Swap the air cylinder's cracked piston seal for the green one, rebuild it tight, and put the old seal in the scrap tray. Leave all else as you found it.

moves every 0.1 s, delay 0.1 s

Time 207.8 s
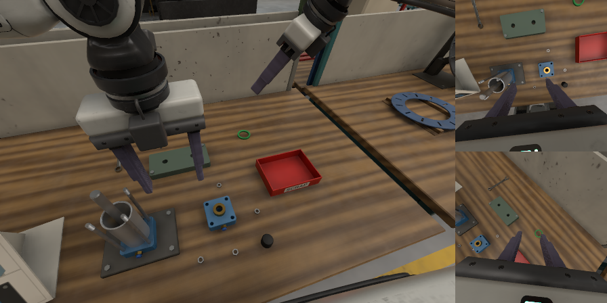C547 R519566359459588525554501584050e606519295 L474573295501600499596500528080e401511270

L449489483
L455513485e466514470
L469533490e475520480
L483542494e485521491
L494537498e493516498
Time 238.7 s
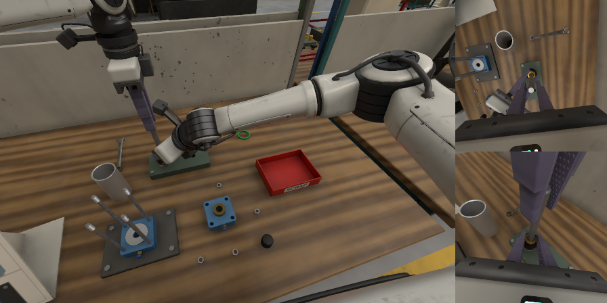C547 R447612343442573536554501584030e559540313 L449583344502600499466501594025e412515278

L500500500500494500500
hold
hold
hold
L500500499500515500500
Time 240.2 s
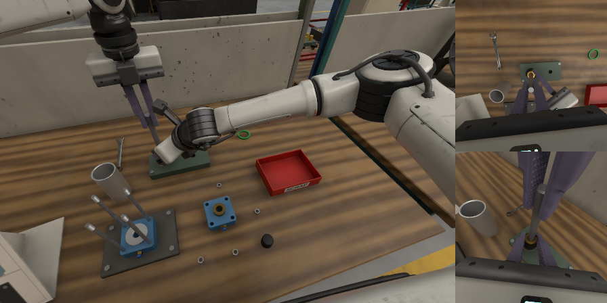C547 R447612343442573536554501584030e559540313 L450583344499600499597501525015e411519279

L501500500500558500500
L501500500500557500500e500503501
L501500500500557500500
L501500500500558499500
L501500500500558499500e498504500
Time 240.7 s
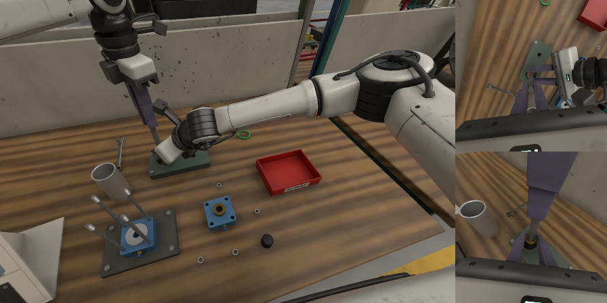C547 R447612343442573536554502584030e560540313 L450583343498600500566501425015e410522279

L501500500500557499500
R500498499 L501500499500557499500e499503501
L501500500500558499500
L501500500500558500500e500501500
L501500500500557500500
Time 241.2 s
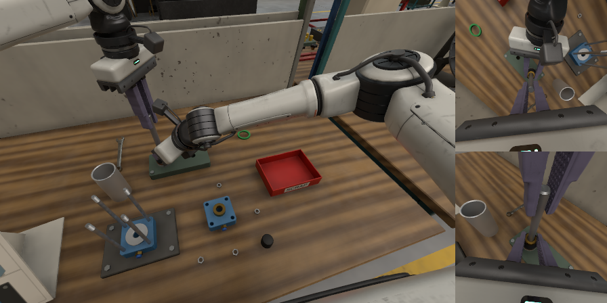C547 R447612343442573536554501584030e559540313 L449583342499600501463501407015e410524280

L501500499500557499500
L501500499500558499500
L501500499499556499500e500502500
L501500499499548500500
L501501499499537500515
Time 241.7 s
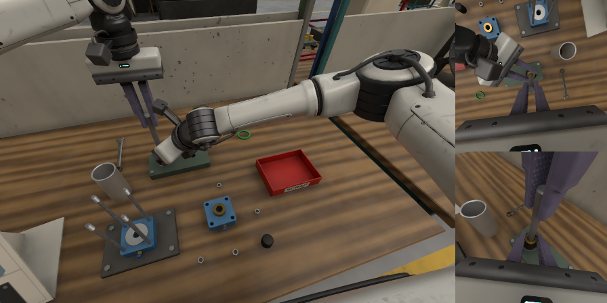C547 R447612343442573536554501584029e559540313 L449583343500600502401500487015e410525280

L500501499500520499510
L500501499499506499500
hold
hold
L500499500500500500500
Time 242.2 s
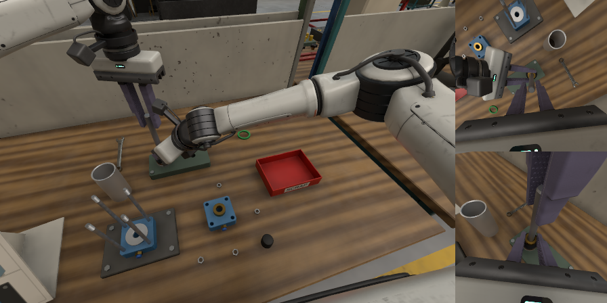C547 R446612343442573536554501584029e559540313 L449583343501600501401501514025e410526280

L500499500500498500500
L500499500500485500500
L500500500500470500500e500496499
L500500500500457500500
L500499500500448500500
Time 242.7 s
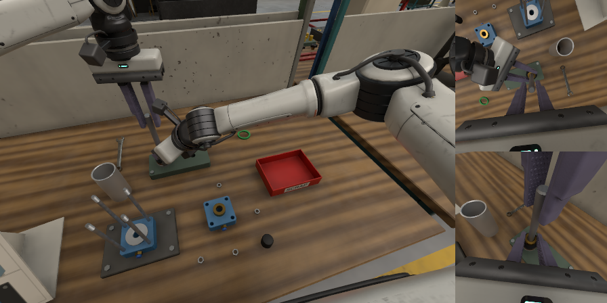C547 R447612343442573536554501584029e559540313 L449583343501600501402501482025e410525280

L500500500500444500500e500496499
L500500500500442500500
L500500500500442500500
L500500499500443500500e499497499
L500500499500443501500
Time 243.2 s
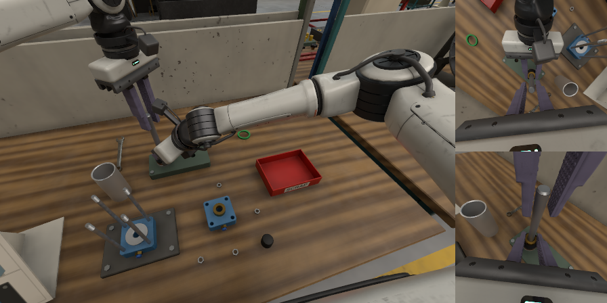C547 R447612343442573536554501584030e559540313 L450583342499600501470501405025e410524280

L500499499500443500500
L500500500500442500500e501495499
L500500500500442500500
L500499500500443500500
L500500499500443500500e501495499
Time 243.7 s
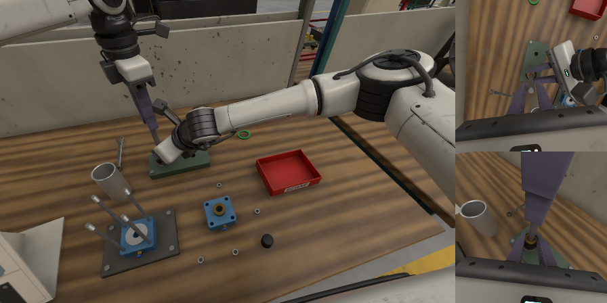C547 R447612343442573536554501584030e559540313 L451583343498600500571501430025e410522279

L500500499500443500500
L501499500500443500500
L500499500500442499500e501495500
L499500500500442499500
L500500500500443500500e502494499
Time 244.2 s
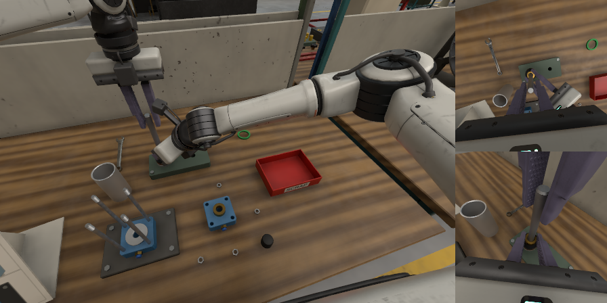C547 R447612343442573536554501584030e559540313 L450583344500600499595501532025e411520279

L500500500500443500500
L501499500500443500500
L500500499500443500500e502494499
L500500500500442500500
L500500500500444500500
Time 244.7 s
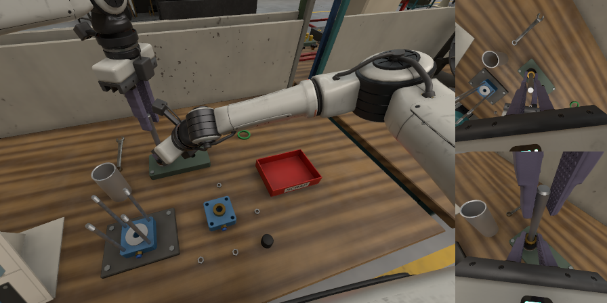C547 R447612343442573536554501584030e559540313 L449583344501600499514501599025e412517278

L500500500500453500500e501494497
L501500499500464500475
L501499499500479500500
hold
hold
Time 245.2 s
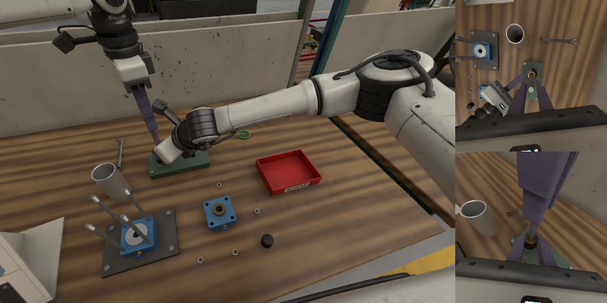C547 R447612343442573536554501584030e559540313 L449583344501600500449501586021e413515278

L500500500
hold
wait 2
L500500499500515500500
R500498500 L500500499500531500500
L500500499500544500500e498503500
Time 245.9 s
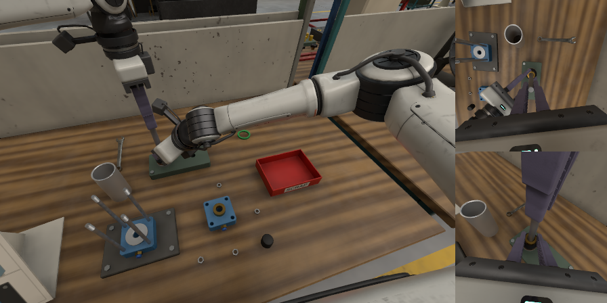C547 R447612343442573536554501584030e559540313 L449583344501600500458501591015e412515278

L500500500500553500500
L500500500500556500500
L500500500499557500500e499505501
L500500500499558500500
L500500500500557500500
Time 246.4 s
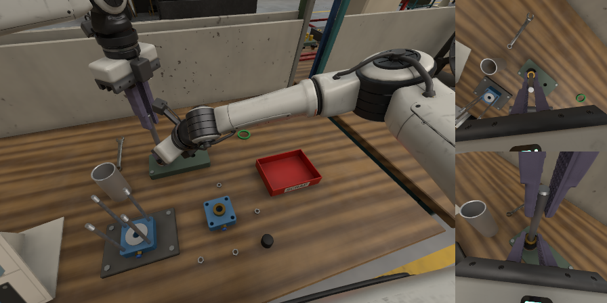C547 R447612343442573536554502584030e559540313 L450583344500600499552501586015e411518278

L500500500500557499500e498504500
L500500500500558499500
L501500500500558500500
L501499500500557500500e500503501
L501499500500557500500
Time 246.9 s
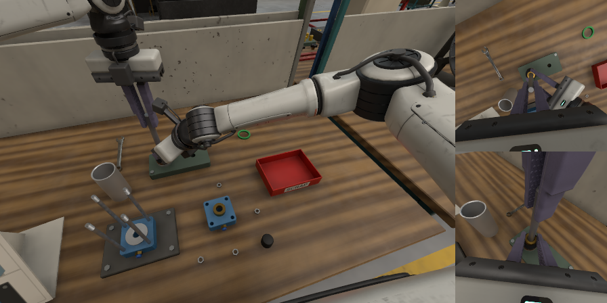C547 R447611343442573536554502584030e560540313 L450583343499600499600501492015e410521279

L502499499500558500500
L502500500500558500500e500503501
L502500500500558499500
L501500500499557499500
L502500500500557500500e501502501
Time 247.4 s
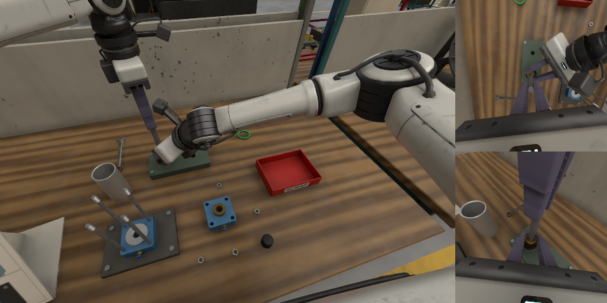C547 R447612343442573536554502584029e560540313 L450583342498600500538501408015e410523279

L502500499500558500500
L502500499499558499500
L501500500499558499500
L501500500500558499500e499501500
R500499500 L501500499500557499500
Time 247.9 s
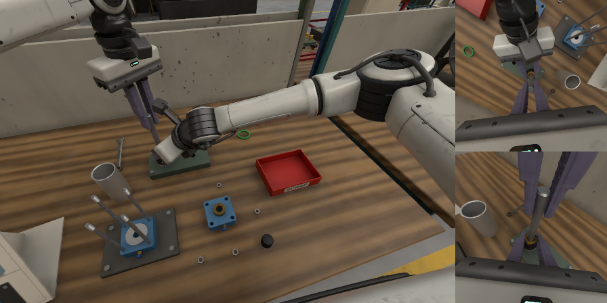C547 R447611343442573536554501584029e560540313 L449583342499600502435500424015e410525280

L501500499499556499500
L501500499499548499500
L501500499500537499514e499500500
L501500499500521499510
R500499500
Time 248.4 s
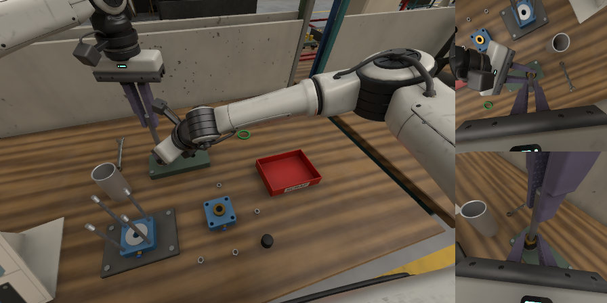C547 R447611343442573536554501584029e559540313 L449583343500600502400500508015e410526280

hold
hold
hold
L499499500500497500500
L499499500500485500500
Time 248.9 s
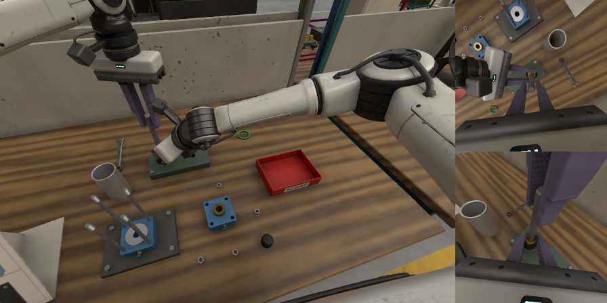C547 R447611343442573536554501584029e559540313 L449583343501600501401501514025e410526280

L500500500500471500500
L500500499500457500500
L500500499500447500500e500496500
L500500500500443500500
L500500500500443500500
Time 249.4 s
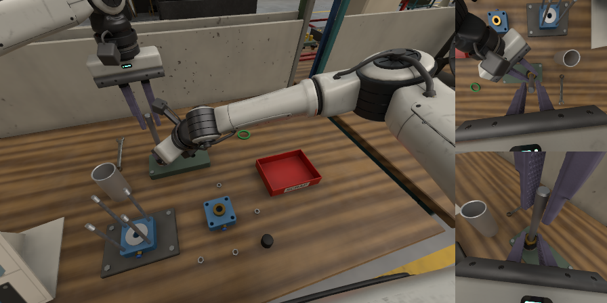C547 R447612343442573536554501584029e559540313 L449583342500600502412501452025e409525280

L500500500500443500500e501495499
L500500499500443500500
L500499500500443500500
L500499500500442500500e501497500
L500500500500442500500
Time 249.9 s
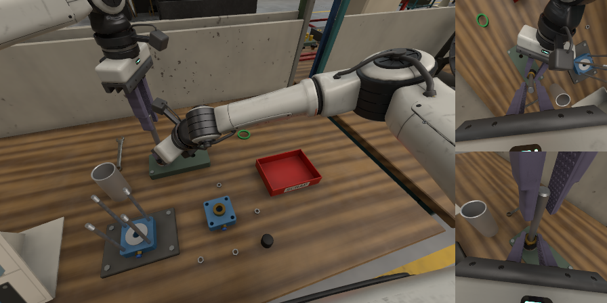C547 R447611343442573536554501584029e559540313 L450583342499600501502501400025e410523279

L500500499500443500500e501496500
L500500500500443500500
L501500500500443500500e502494499
L500500500500443499500
L499500500500442499500
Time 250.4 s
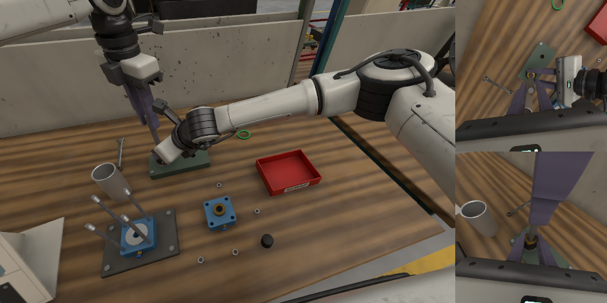C547 R447611343442573536554501584029e559540313 L451583343498600499590501457025e410521279

L500500500500442500500e502495499
L500500500500443500500
L501499500500443500500e502494499
L500500499500443500500
L500499500500443500500
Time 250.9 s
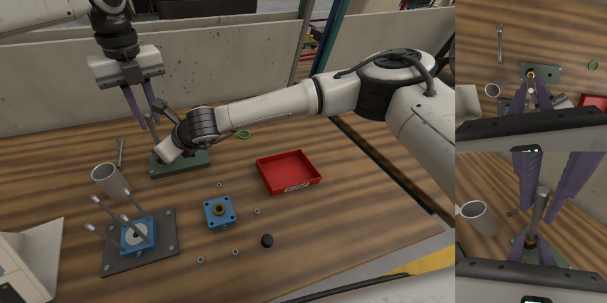C547 R447611343442573536554501584029e559540313 L450583344500600499579501561025e411519279

L500499500500442499500e502494499
L500500500500442499500
L500500500500444500500
L500500500500453500500e502493499
L500499500500464500475
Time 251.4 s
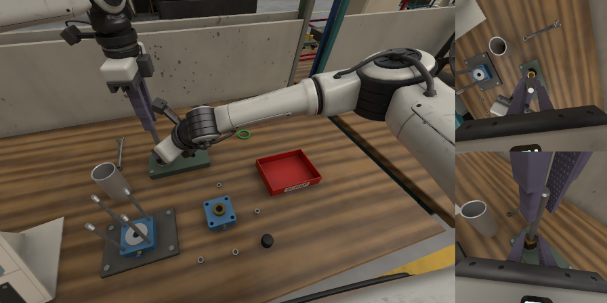C547 R447611343442573536554501584029e559540313 L449583344502600499482501598025e412516278

L501499499500480500500
L501500499500493500500
L500500500
hold
hold
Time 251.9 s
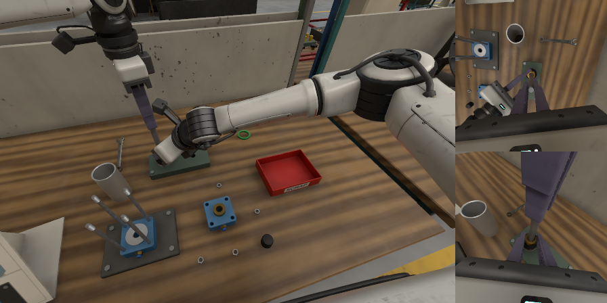C547 R447612343442573536554501584029e559540313 L449583344501600500449501586015e412515278

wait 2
L500500500500515500500
L500500500500532500500
L500500500500544500500
L500500500500552500500e499504501
L500500500500557500500
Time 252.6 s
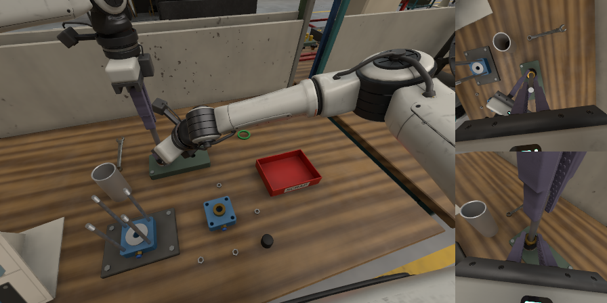C547 R447611343442573536554501584029e559540313 L449583344501600500489500599015e412516278

L500500500500558500500
L500500500500557500500e499503501
L500500500500557500500
L500500500500558500500
L500500500500558500500
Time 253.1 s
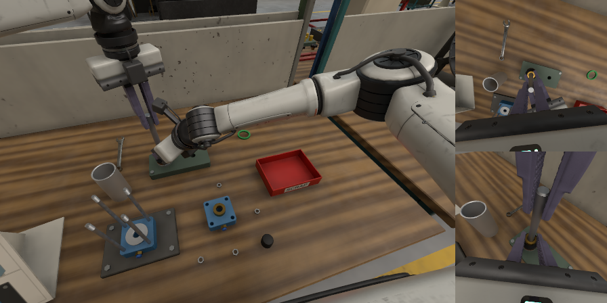C547 R447611343442573536554501584029e559540313 L450583344500600499583501556015e411519279

L500500500500557500500e499503501
L501500500500557500500
L501500500500558500500
R500499500 L501500500500558499500e499502500
L501500500500557499500
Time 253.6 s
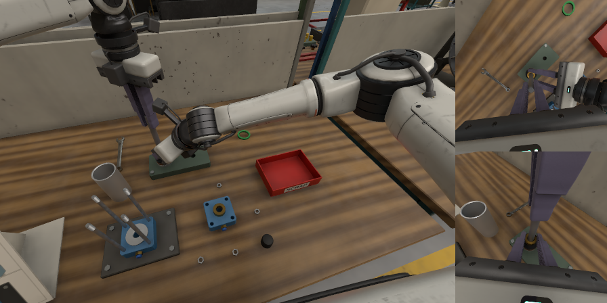C547 R447611343442573536554501584029e560540313 L451583343498600499587501451015e410522279

L501500500500558500500
R500498500 L501500500500558500500
L501500499499557499500e500503501
L501500499499557499500
R501498500 L501500499500558499500
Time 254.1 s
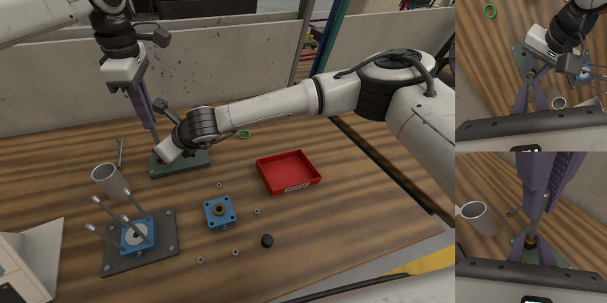C547 R447611343442573536554502584029e560540313 L450583342498600501496501400015e410524280

L501500499500558499500e499501500
L501500500499558499500
L501500499499558500500
R500500500 L501501499500556500500
L500501499500547499500e499501501
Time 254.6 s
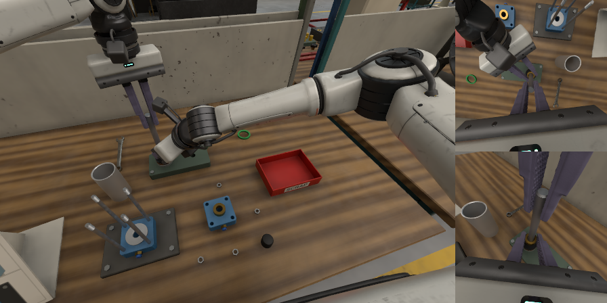C547 R447611343441573536554501584029e560540313 L449583342499600502409500459015e410525280

L500501499499536499500
R500500500 L500501499499521500500
R500499500
R500497500
hold
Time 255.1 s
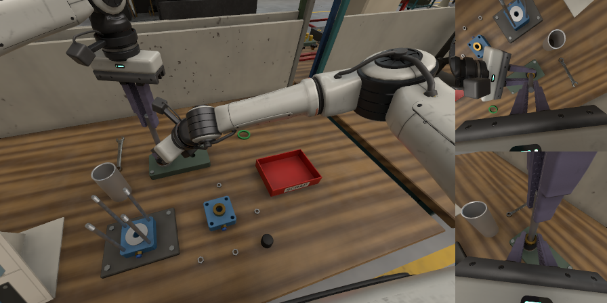C547 R447611343441573536554501584029e560540313 L448583343500600502401500514015e409526280

hold
hold
L500501500499500499514
L500501500499500499513
hold
hold
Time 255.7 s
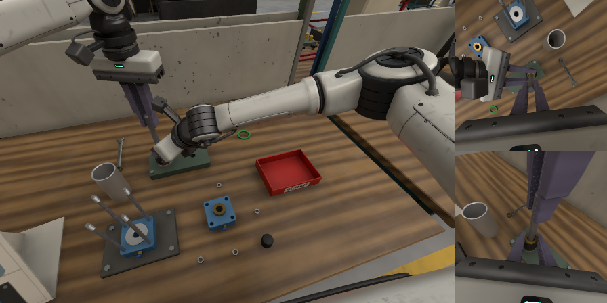C547 R447610343441573536554501584029e560539313 L448583343501600502401501514015e410526280

hold
L500499500
L500495500
L500488500
L501475500
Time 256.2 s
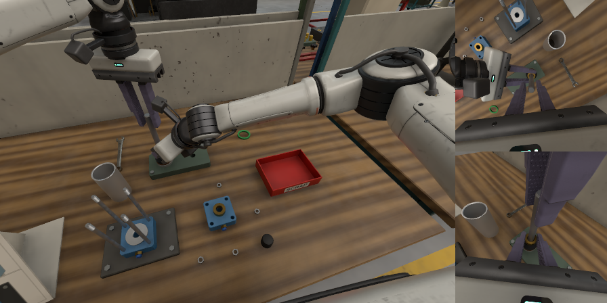C547 R447610343441573536554501584029e560539313 L448581343501600501401501514028e410526280

L501461500
R500495500 L496457495500500500505
R500487500 L487464485e489481489
R500473500 L477477474500501501500e472487481
R500456500 L469490463e458496474
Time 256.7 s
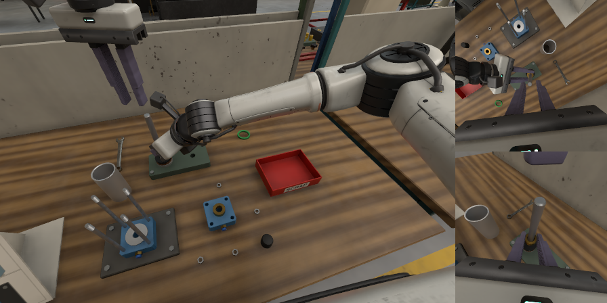C547 R447606343441573536554501584029e560538313 L445563338501600501401501514033e410517278

R499444500 L464497457500501500497e452503468
R499439499 L462499456499502499500e455506465
R499438499 L461500457e459508463
R500441501 L461500456499501500500e463508461
R507451502500501500500 L462501456499502500500e467508459
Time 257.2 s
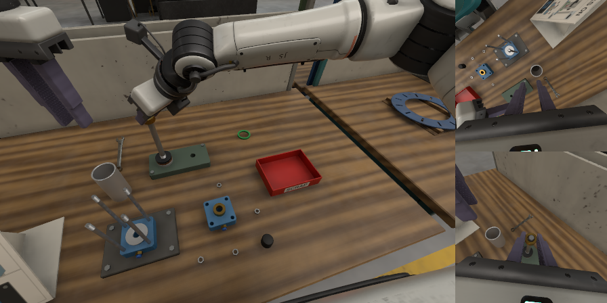C547 R446574343441573536554501584029e562520311 L425561315501600502401501517030e386518260

R518465503500504500500 L464502459
R533488507500506500500 L471502467
R547515511500508500500 L480501477
R555534513500510500500 L490500488499501501500
R556542512500510500500 L496499496
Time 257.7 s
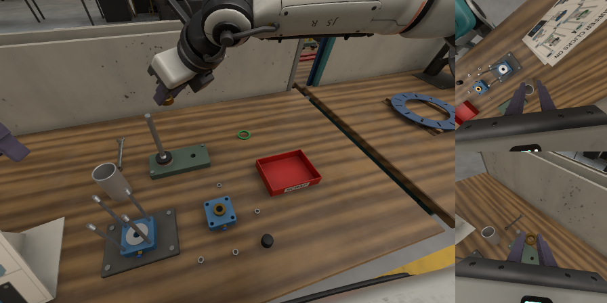C547 R463568347446572542562501578029e574514308 L409562298502600502402501518030e372523240

R554544511500509499500e538521493
R553545510500509499500e535522491
R550545509499509500500e532525490
R547547508499509500500e530526489
R538549506500508499500e521526492 L500501500
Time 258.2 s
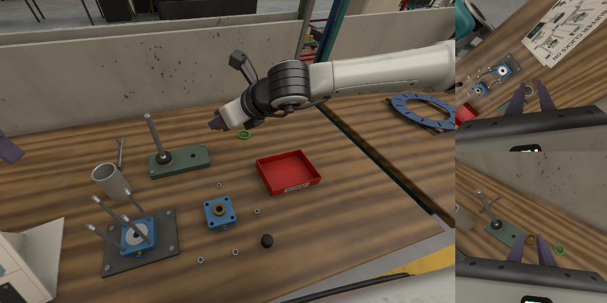C547 R492592353454573551575501566029e596527303 L409561297501600502402500519030e371523239

R523550503500505499500e510527497
R511548501e501526501
R505545501500501500500e497526501
R501538500e496523502
R499526500e496515502
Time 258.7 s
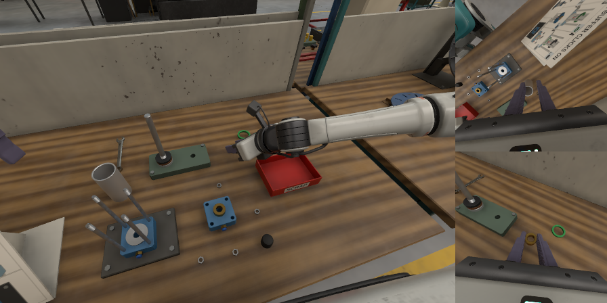C547 R502619354458573554579501561029e601542301 L409562297501600501402500519030e371523239

R499515500
R500508500
R501503500
hold
hold
hold
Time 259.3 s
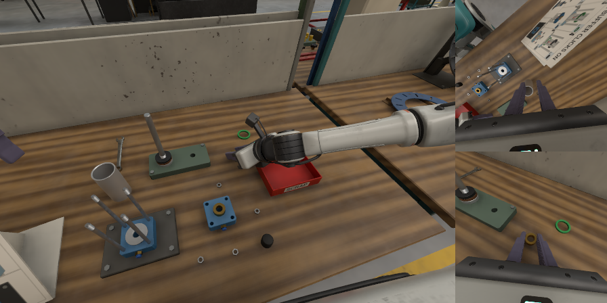C547 R502625354458573554579501561029e600547302 L409561297501600501402500519030e372523239

R500500500
R500500500500500500514
hold
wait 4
R500499500
R500492500
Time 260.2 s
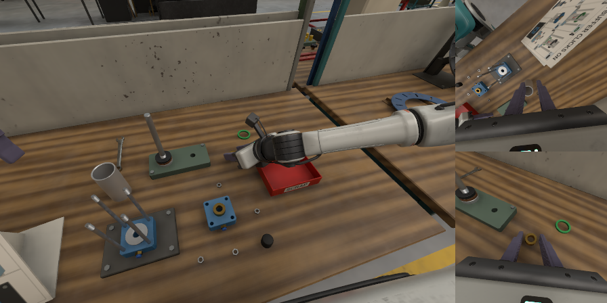C547 R502625354458573554579501561043e599547302 L409561297501600501402500519030e372523239

R498483500500500500524
R490467497499499499500e494476505
R480454494496498497500
R469450491494497495500
R459453488492496493500
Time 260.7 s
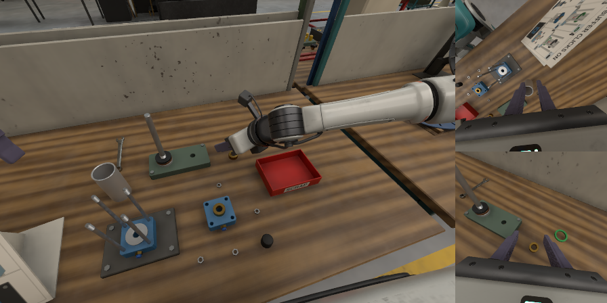C547 R496608353459576550578501562067e597537304 L409561297501600501402500519030e371523239

R453460487491495492500
R448468485490495492500e443470511
R444481484490495491500
R443492484490494491500
R448502485491495492500
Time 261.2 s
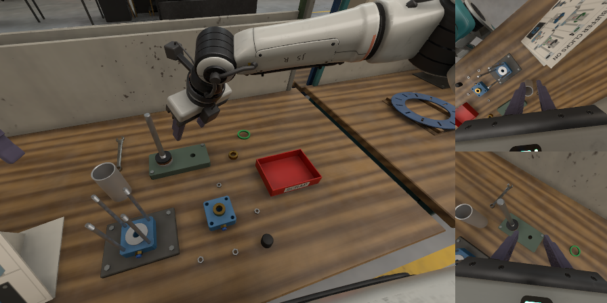C547 R468591345468589532572500570067e569520310 L409561297501600501402500519030e372523239

R457509488493496494500
R470518494496497496500
R482525501
R490530507500500500500
R492530509
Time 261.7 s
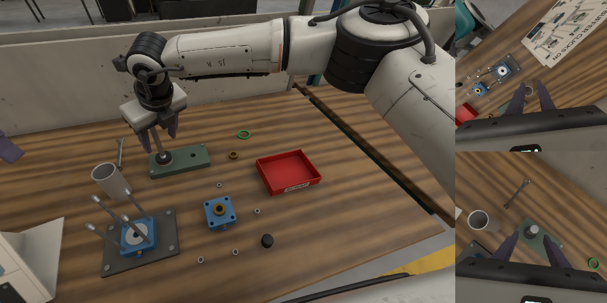C547 R450600341475594522568501573067e542526310 L409561297501600501402500519030e372523239

R494526507
R495518505
R496510503
R498505502
hold
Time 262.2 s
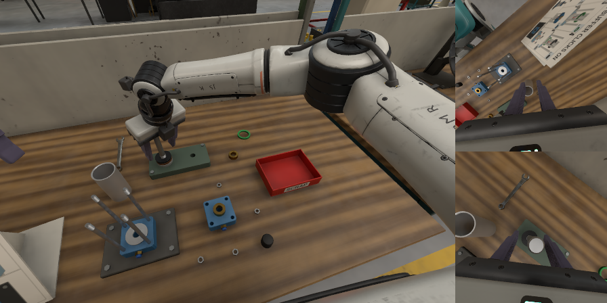C547 R447611344475594522568501573067e538533310 L409561297501600501402500519030e372523239

hold
hold
R499504499
R499508498
R499510498
R499509499
